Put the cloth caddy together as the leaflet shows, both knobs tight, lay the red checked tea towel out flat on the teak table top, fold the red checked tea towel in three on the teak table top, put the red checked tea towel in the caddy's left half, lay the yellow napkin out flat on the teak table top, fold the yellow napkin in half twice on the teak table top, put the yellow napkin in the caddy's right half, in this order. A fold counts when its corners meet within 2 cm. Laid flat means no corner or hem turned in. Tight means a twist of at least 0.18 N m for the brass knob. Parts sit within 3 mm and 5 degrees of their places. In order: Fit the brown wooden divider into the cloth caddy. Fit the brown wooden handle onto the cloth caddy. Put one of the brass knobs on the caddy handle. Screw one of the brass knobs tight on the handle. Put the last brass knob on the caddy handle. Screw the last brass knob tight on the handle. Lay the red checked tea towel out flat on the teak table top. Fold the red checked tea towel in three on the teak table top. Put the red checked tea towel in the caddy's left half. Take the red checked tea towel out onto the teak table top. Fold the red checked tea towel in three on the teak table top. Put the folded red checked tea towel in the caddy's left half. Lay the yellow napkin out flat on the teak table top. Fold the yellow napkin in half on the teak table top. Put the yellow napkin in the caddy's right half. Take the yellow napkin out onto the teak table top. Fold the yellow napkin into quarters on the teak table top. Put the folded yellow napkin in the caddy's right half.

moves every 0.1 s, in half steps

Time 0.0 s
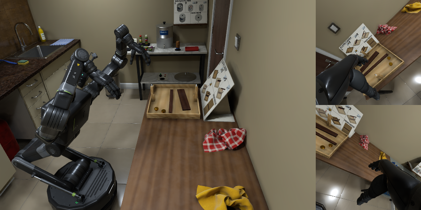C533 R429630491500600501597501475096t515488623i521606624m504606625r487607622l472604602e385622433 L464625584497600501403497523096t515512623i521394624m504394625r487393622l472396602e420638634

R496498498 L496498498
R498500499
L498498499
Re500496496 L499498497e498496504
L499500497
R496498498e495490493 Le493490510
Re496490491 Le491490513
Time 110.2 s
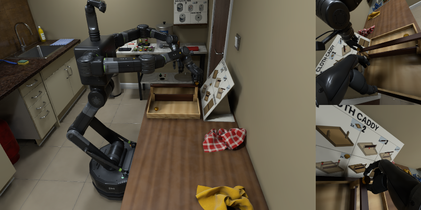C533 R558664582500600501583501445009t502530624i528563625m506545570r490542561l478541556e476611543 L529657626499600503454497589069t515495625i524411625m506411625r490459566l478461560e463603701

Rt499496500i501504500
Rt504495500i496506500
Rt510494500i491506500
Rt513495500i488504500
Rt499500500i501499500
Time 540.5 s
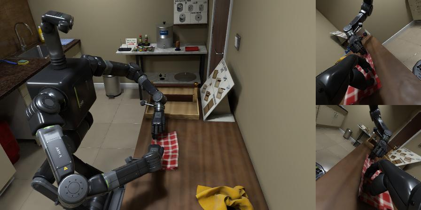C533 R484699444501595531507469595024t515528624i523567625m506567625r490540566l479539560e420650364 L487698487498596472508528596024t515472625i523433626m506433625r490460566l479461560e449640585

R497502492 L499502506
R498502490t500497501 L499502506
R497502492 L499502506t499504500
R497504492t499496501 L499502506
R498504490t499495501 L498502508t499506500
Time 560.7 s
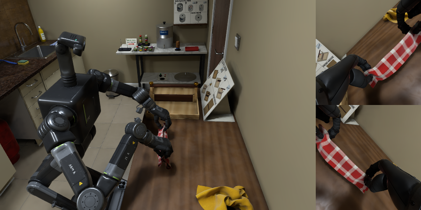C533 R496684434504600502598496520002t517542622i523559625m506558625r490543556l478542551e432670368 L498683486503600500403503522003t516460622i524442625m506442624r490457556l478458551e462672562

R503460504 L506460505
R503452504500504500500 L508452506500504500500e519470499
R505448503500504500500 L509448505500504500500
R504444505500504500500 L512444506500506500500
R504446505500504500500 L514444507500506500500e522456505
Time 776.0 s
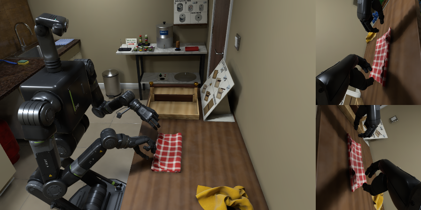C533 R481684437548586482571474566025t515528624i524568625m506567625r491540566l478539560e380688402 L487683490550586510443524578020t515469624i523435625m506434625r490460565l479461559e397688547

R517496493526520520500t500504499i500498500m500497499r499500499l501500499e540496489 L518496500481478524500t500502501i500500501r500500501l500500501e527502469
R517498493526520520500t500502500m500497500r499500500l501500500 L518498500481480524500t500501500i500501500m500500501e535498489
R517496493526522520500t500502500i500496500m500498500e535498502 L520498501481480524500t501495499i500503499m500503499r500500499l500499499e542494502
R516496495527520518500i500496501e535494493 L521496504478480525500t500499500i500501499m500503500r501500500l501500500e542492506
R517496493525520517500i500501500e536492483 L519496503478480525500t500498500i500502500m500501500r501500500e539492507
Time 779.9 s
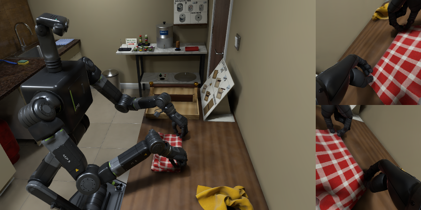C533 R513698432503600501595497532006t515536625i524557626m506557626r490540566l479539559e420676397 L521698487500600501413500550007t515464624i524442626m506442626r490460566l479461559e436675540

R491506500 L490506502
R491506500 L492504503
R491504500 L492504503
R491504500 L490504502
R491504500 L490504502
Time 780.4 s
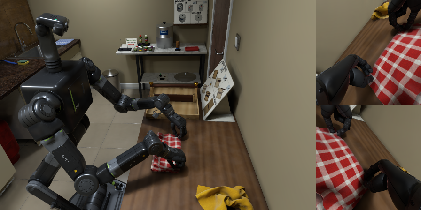C533 R511700432503600501595497532006t515536625i524557626m506557626r490540566l479539559e418677397 L519699487500600501413500550007t515464624i524442626m506442626r490460566l479461559e434676541

hold
hold
Ri500501499 L497500501
hold
Li500501499
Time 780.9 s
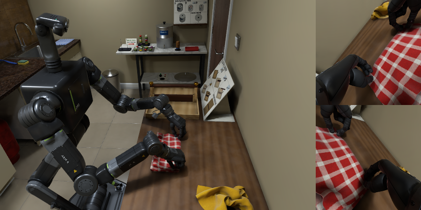C533 R511700432503600501595497532006t515536624i524558625m506557626r490540566l479539559e417677397 L518699487501600501413500550007t515464624i524442626m506442626r490460566l479461559e434676541

R493492501501500498500t500498500i500502500m500502500 L493494501497500496500t500502500i500499499m500499500
R483482502504500493500 L481482501495500493500
R474472502505500487500t500497500i500503500m500504499 L473472504493500487500t500503500i500497500m500497500
R470468502506500485500i500501500m500502500 L469466507491500486500
R469472504507500483500t500497500i500502500m500503500 L469472507491500486500t500503500i500497501m500497500
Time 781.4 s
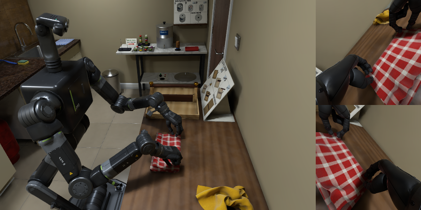C533 R507695432511599505594488532012t515534624i524560625m506561625r490540566l479539559e412679395 L514694488509600495414510550012t515467624i524440625m506440626r490460566l479461559e429679544

R469480507507500483500 L468480506490500484500
R469488508506500480500t500497500i500503500m500503500 L466488505490500481500t500503500i500497500m500497500
R466488509506498480500m500502500 L463488506490500481500
R466490509508498480500t500497500i500503500m500503500 L463488506489500483500t500503500i500497500m500497500
R466488509508500480500 L465488507489500483500
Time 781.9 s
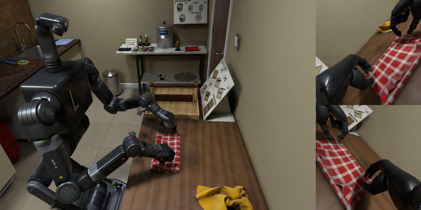C533 R499692435528595511590470531020t515530624i524564625m506564625r490540566l479539559e399683393 L506691489524596487417527548020t515470624i524436625m506436626r490460566l479461559e416683550

R466490509508500480500t500497500i500503500m500503500 L468490506489500483500t500503500i500497500m500497500
R465490511506500480500 L468490506490500481500
R470498509504500484500 L470498505492500485500
R477510509 L476510503495500493500
R484520505 L483520502
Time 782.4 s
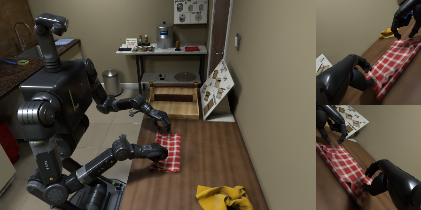C533 R492692437539591514586458530025t515527624i524566625m506567625r490540566l479539559e386686393 L499691490535592480420540545025t514473624i524434625m506433626r490460566l479461559e403685554

R486524506 L486524502
R489522503 L487522502
R492516498 L489516503
R495514493 L493512505
R496512491 L495510506
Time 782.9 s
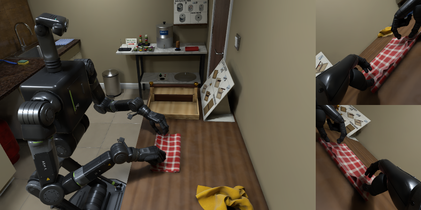C533 R490696437539591514586458530025t515527624i524566625m506567625r490540566l479539559e381686393 L496695491534592480420540545025t514473624i524434625m506433626r490460566l479461559e398685555

R496510491 L497508505
R496508491 L499506506
R497506492 L499506506
R497504492 L499506506
R497502492
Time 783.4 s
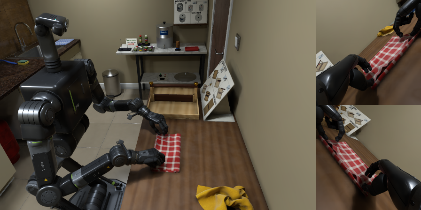C533 R489698435539591514586458530024t515527624i524566625m506567625r490540566l479539559e380685392 L495697492534592480420540545024t515473624i524434625m506433626r490460566l479461559e397685556

R496502491 L500504504
R496502491t500499500 L498504504
R498502490
R500502491t500498500 L500502500t500502500
R500502491 L502502501
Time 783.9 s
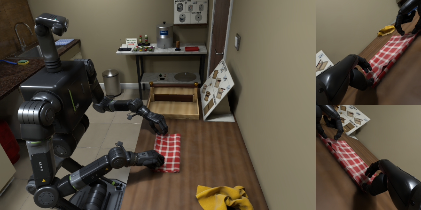C533 R488699433539591514586458530023t516529624i524566625m506567625r490540566l479539559e378685390 L495698493534592480420540545023t515471624i524434625m506433626r490460566l479461559e396685557

R500502491t499497500 Lt500503500
R500502491t499496501 L501502503
R499502493 Lt500504501
Rt498496501
R501502498500500500500t498495501
Lt499505501
Rt498494501
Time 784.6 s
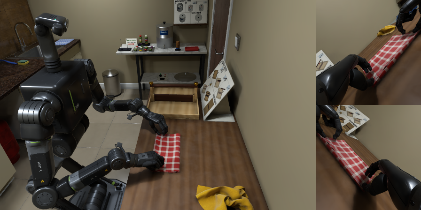C533 R488699431539591515586458529023t516529624i524566625m506567625r490540566l479539559e378684388 L495698493534592480420540545024t516472624i524434625m506433626r490460566l479461559e396684557

Ri500501500 Lt499506501i500499500
R500496500499502502500t497493501 L503496499502498501500
R503488499498504504500t497492501m500501500 L503488499t499507501i500499500m500499500
R504478500500506504500 L504478497503496504500
R505470503499506506500t499494500i500502500m500503500 L505472496503494506500t499505500i500498500m500497499
R504474505497510510500t501500499m500502500 L503474495505490512500t500500499m500498500
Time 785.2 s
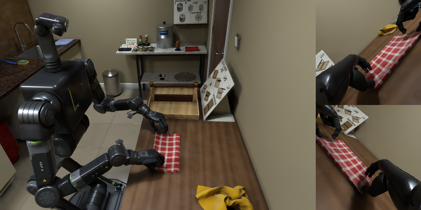C533 R488695431537592513588461527032t513521625i524568625m506568625r490540566l479539559e380685390 L495694493533593483418537544032t515479625i524432625m506432625r490460566l479461559e398685555

R503480504496512516500i500503500m500503500 L500482496508486515500i500497500m500497500
R500486504496514521500i500503500 L500486496509484518500t500499500i500497500m500497500
R498488504497516523500t501499500i500504500m500503500 L498490495508484520500t500501500i500497500m500497500
R496490507497516523500t501498500m500503500 L494492495507484522500t500502500i500497500m500497500
R494494508497516523500t501497500i500503500m500503500 L491492495509484523500t500502500
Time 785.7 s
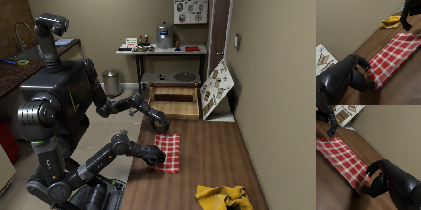C533 R487692432522597507596477516037t515521624i524573625m507572625r490540566l479539559e389687398 L494692492519598492409521534036t515479624i524428625m506428625r490460566l479461559e404687545

R489494508497516523500t500497500i500503500m500503500e540498514 L487494495509484523500t500503500i500497500m500497500e538496479
R488494505497518523500m500503500e543492500 L484494496509484523500e541492494
R488496505496516521500t500497500i500503500m500503500 L485496499508486520500t500504500i500496500m500496500
R487498507497514519500e536492501 L486496497507488517500t500502500i500498500m500498500e532492494
R487498507498510517500t500497500i500502500m500502500 L486500497506490514500t500503500i500497500m500497500
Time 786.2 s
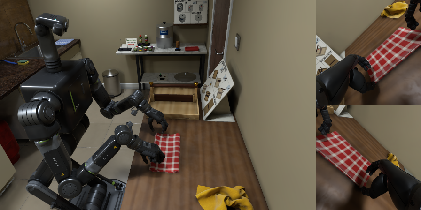C533 R484692433505600502600495503045t515517624i524577625m507577625r490540566l479539559e398686400 L490691492502600499403503523045t514483624i524423625m506423625r490460566l479461559e413686542

R492496503498508512500 L489500499505492512500
R496498503 L494500499i500499500m500499500
hold
hold
hold
hold
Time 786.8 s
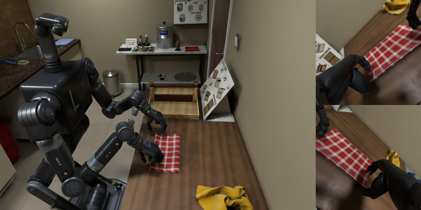C533 R482691434500600501600500499048t515515624i524578625m507578625r490540566l479539559e400685401 L488691492497600501402497520048t514485624i524422625m506422625r490460566l479461559e415685541

R503500499 L503498499 B498500500
R507500499 L507498499 B497500500
R510498498 L510498498 B495500500
R513498498 L514498498 B493500500
R517498498 L516498499 B492500500
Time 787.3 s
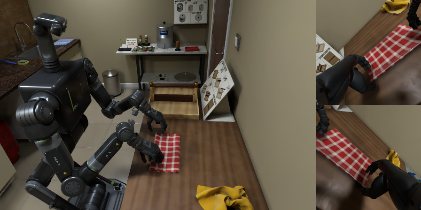C533 R482692434499600501600501499048t515515624i524578625m507578625r490540566l479539559e400685401 L489691492497600501402497520048t514485624i524422625m506422625r490460566l479461559e414685540

R519496499 L517498498 B491500500
R523498499 L522498498 B489500500
R526498498 L526498498 B488500500
R526498498 L526498498 B487500500
R529498497 L529498497 B486500500
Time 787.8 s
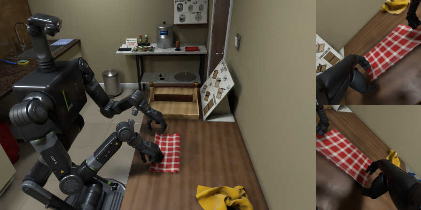C533 R482692434499600501600501499048t515515624i524578625m507578625r490540566l479539559e398683403 L488691492497600501402497520048t514485624i524422625m506422625r490460566l479461559e412684539

R531498496 L531498496 B485500500
R533496497 L533498497 B485500500
R533498497 L536498496 B484500499
R533498497 L534498495 B484500499
R534500495 L534498495 B484500500
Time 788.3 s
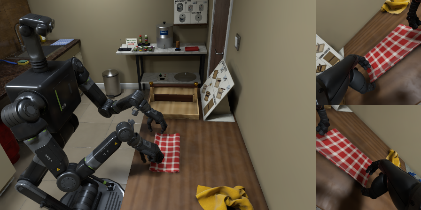C533 R482691434499600501600501499048t515515624i524578625m507578625r490540566l479539559e396681404 L488691491497600502402497520048t514485624i524422625m506422625r490460566l479461559e410681538

R534498495 L533498497 B484500500
R534498495 L533498497 B484500500
R533496497 L533498497 B484500500
R531498496 L531498496 B484500500
R529498497 L529496497 B486500500
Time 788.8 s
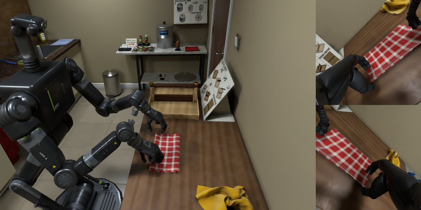C533 R482692434499600501600501499048t515515624i524578625m507578625r490540566l479539559e393678406 L488691491497600501402497520048t514485624i524422625m506422625r490460566l479461559e407678537

R529498497 L529498497 B487500500
R528498499 L529498497 B487500500
R524498497 L524498497 B488500500
R520496497 L519496499 B490500500
R517498498 L517496498 B492500500
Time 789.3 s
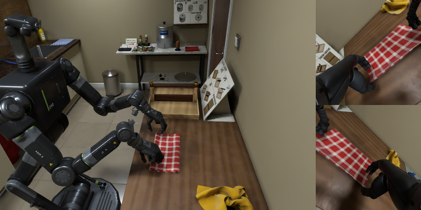C533 R482691433499600501600501499048t515515624i524578625m507578625r490540566l479539559e391676408 L488691492497600502402497520048t514485624i524422625m506422625r490460566l479461559e405676535

R516498499 L516500499 B493500500
R512498499 L512498499 B494500500
R507498499 L507498499 B495500500
hold
L500498500
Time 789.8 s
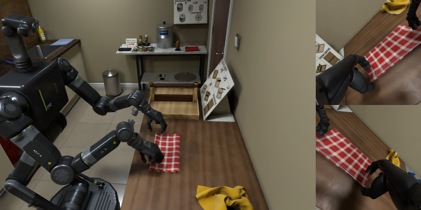C533 R482691434499600501600501499048t515515624i524578625m507578625r490540566l479539559e390674409 L488691491497600501402497520048t514485624i524422625m506422625r490460566l479461559e403674535

R500498500
hold
hold
hold
hold
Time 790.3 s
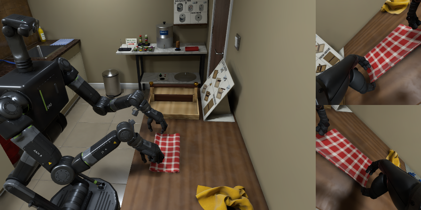C533 R483692434499600501600501499048t515515624i524578625m507578625r490540566l479539559e390674409 L489691491497600501402497520048t514485624i524422625m506422625r490460566l479461559e403674535

R498496499 L498496499
Re507510499 Le507510499
Re512518499 Le513518498
Re516526499 L497496501e515526497
R499492502e519528499 Le518528496
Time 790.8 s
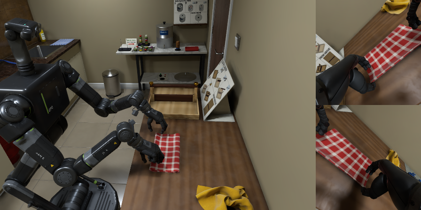C533 R483692433499600501600501499048t515515624i524578625m507578625r490540566l479539559e392677408 L489691491497600501402497520048t514485624i524422625m506422625r490460566l479461559e405678535

Re521532499 Le520532497
Re525534500 Le522534496
Re525534500 L500496500e525532495
R498498499e525532500 Le525532495
Re522530500 Le523530494
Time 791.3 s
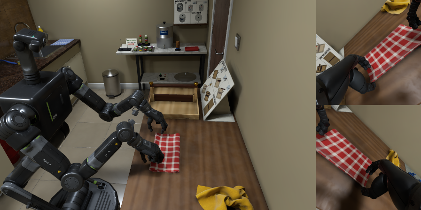C533 R482691433500600501600500499048t515515624i524578625m507578625r490540566l479539559e397686408 L489691491497600501402497520048t514485624i524422625m506422625r490460566l479461559e411686534

Re522526500 L498498499e521526495
R499498502e518520500 L497500501e515520497
R499500502
Re506506501 Le505506498
hold
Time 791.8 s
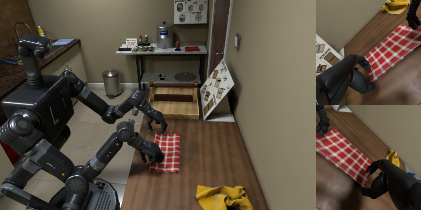C533 R483692434500600501600500499048t515515624i524578625m507578625r490540566l479539559e401690408 L489691492497600501402497520048t514485624i524422625m506422625r490460566l479461559e414690533

R498500499
hold
hold
R497502501499500502500 L498504499
R497506501e502496488 L498506499501500503500e505496512
R497510501500500504500 L498512499502500505500
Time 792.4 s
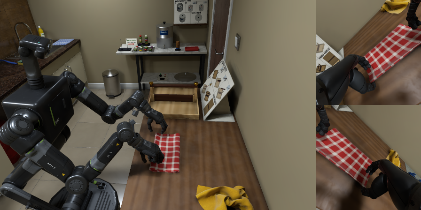C533 R482692434499600501600501499048t515515624i524578625m507578625r490540566l479539559e401690408 L489692491497600502402496520048t514485624i524422625m506422625r490460566l479461559e414690534

R498514499501500507500e506490480 L498516499503500508500e510490516
R499518502502500510500 L498518499502500510500
R500520500500500509500e507490483 L500516500502498510500e510490514
R499520502500498509500 L500520500502498510500
R498518499500500509500e507490483 L499518502503500508500e510490516
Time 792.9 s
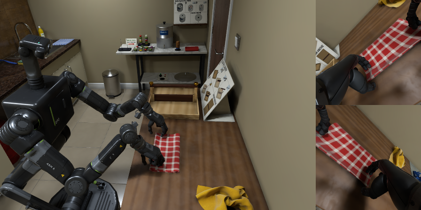C533 R482697434491600501600509500048t515515624i524578625m507578625r490540566l479539559e402688404 L489697491489599503402488519048t514485624i524422625m506422625r490460566l479461559e416688537

R498512499501500507500 L500514500502500505500
R499508497500500504500e505490482 L500508500501500503500e508490515
hold
R498500499
hold
hold
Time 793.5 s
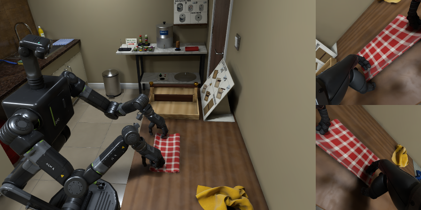C533 R482699434488599501599512500048t515515624i524578625m507578625r490540566l479539559e403687401 L489699491486599504403485519048t514485624i524422625m506422625r490460566l479461559e418687539

hold
hold
R497498501 L496498500
hold
hold
R497498501
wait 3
R498500499 L497500501
R498502499 L497502501499500502500
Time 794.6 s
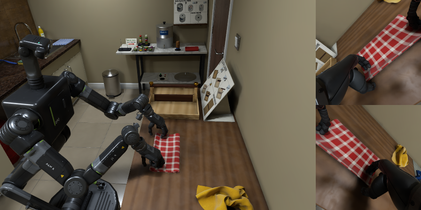C533 R482699434488599501599512500048t515515624i524578625m507578625r490540566l479539559e403687401 L488699491486599504403486519048t514485624i524422625m506422625r490460566l479461559e418687539

R498502499
R498502499 L497502501
R498504499 L497504501
R496504500499502502500
R491504500 L492502503
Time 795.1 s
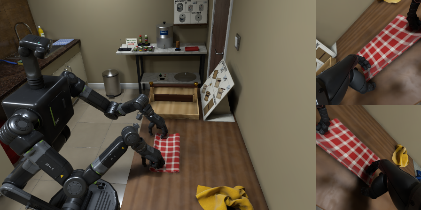C533 R482700434488599501599512499048t515515624i524578625m507578625r490540566l479539559e403687401 L488699491486599504403485519048t514485624i524422625m506422625r490460566l479461559e417687539

R488502501499500502500m499501500 L490502502
R488502501 L487502502
R484502501 L486502502
R478502502500500500500i500501500m500500501 L478502502
R474502502 L473502504
